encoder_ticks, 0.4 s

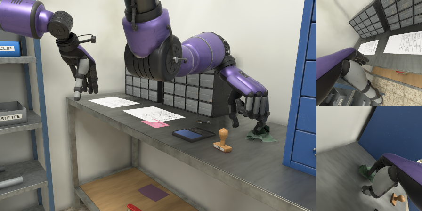R joints 25 6 25 74 -42 -101 92, 633 -754 922, 1 1 -100, -57 -82 -1, 36, tips 26 40 218, 27 127 220, 11 76 130, -17 71 116, -38 68 105. L joints 63 13 -92 87 25 -75 85, 764 -25 1007, 0 0 -100, -100 0 0, 168, tips 26 19 216, 37 -182 218, 7 -183 219, -22 -184 213, -49 -181 180. Torso joints 795. Camera -349 -502 1207, 97 11 -22, 11 -99 1
2333,2113,2333,2887,1569,894,3099,36,26,40,218,27,127,220,11,76,130,-17,71,116,-38,68,105,2760,2200,1001,3041,2336,1200,3016,168,26,19,216,37,-182,218,7,-183,219,-22,-184,213,-49,-181,180,795

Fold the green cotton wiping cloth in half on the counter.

2348,2112,2326,2925,1556,849,3068,26,26,45,218,26,119,220,10,76,130,-17,71,115,-37,68,104,2760,2200,1001,3041,2336,1200,3016,168,26,19,216,37,-182,218,7,-183,219,-22,-184,213,-49,-181,180,795
